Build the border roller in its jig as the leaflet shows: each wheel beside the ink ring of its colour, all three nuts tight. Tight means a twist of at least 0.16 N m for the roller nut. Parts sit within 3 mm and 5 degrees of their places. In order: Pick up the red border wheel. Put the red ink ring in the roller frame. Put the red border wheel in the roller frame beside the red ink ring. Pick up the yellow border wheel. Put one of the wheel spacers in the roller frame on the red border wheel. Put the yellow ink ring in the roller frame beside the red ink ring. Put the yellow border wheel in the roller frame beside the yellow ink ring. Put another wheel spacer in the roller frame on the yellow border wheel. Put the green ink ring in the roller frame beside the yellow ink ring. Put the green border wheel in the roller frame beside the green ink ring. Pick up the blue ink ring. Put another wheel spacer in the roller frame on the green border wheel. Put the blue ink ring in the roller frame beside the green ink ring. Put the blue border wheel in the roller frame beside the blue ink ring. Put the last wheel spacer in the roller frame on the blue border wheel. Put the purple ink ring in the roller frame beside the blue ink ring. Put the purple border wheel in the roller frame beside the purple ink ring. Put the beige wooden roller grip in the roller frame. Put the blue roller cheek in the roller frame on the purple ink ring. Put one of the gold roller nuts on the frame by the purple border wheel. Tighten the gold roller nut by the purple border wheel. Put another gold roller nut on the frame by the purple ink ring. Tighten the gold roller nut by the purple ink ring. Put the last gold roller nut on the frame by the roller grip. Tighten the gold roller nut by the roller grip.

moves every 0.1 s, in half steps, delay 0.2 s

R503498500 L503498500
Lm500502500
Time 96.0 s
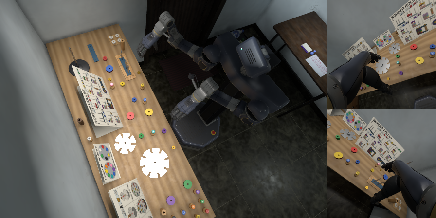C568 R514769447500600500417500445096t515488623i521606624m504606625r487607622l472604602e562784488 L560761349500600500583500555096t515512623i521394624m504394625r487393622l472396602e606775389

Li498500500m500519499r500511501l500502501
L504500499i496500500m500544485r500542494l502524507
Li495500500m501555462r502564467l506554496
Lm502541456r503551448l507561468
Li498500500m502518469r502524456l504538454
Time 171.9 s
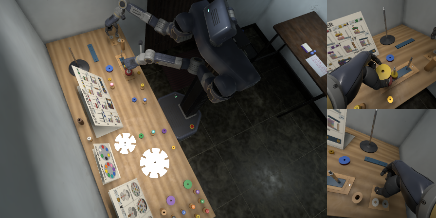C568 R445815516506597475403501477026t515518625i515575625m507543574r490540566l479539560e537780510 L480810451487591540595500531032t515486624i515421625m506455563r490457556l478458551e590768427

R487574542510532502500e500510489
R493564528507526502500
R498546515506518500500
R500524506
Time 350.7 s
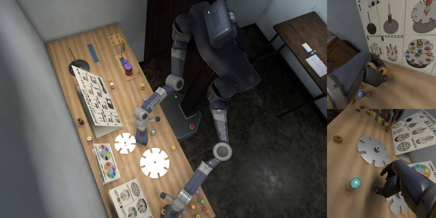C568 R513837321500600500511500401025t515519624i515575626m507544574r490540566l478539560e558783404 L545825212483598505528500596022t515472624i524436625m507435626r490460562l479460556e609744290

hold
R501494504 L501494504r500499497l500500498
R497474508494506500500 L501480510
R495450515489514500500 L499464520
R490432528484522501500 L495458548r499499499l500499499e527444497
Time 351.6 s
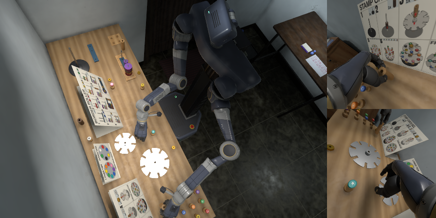C568 R510822327499599486493486401025t515519624i515575626m507544574r490540566l478539560e566789412 L543816224483599504528501596022t515472624i524436625m507434626r490458557l478459552e617727290

R463468581479528503500e519534556 L479474595
R460478589480528505500e513536567 L479474598
R457482594481528506500 L476474601
R456488597483528508500 L479476601
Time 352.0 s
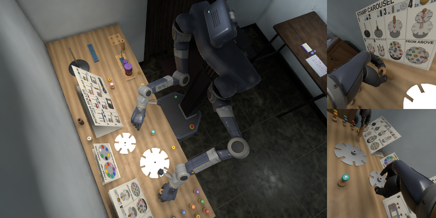C568 R502813343491595471472470409025t515519624i515575626m507544574r490540566l478539560e572797425 L539810245483599504528501596022t515472624i524436625m507434626r490458556l478458551e621721291

R459492595483528508500 L482478598e496488501
R466492581486524508500 L485478584e489488500
R469492567488520508500 L487480572e486490499
R466490561488518508500e435506639 L486482565e483492499
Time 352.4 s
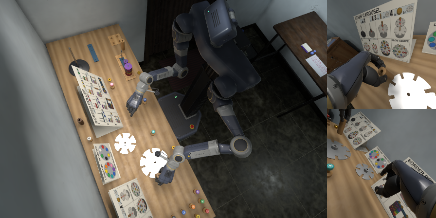C568 R493810361480591463457458420025t515519624i515575626m507544574r490540566l478539560e571804443 L535806265483598504528501596022t515472624i524436625m507434626r490458556l478458551e621719291

R460488569487522509500e433490646 L486480573e479492498
R456490585485526511500e468476622 L485474584e473490498
R455492590484528512500 L487480574e470494497
R454488586484530512500 L492490553e473498498
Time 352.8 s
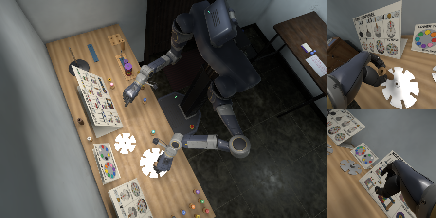C568 R482807378466584458448446434025t515519624i515575626m507544574r490540566l478539560e558803479 L531801282483598504528500596022t515472624i524436625m507434626r490458556l478458551e616716291

R451488580485530514500 L496496528
R450490576488530517500 L500498508
R458496566489528515500
R467500555491528514500 Lm500506497r500499500
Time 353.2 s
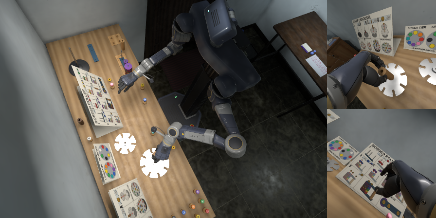C568 R471805397448574458441433454025t515519624i515575626m507544574r490540566l478539560e567800485 L529799292483598504528501596022t515472624i524436625m507434626r490458556l478458551e613716291

R477506540492524512500
R486508524495516510500
R494506511498508507500
hold
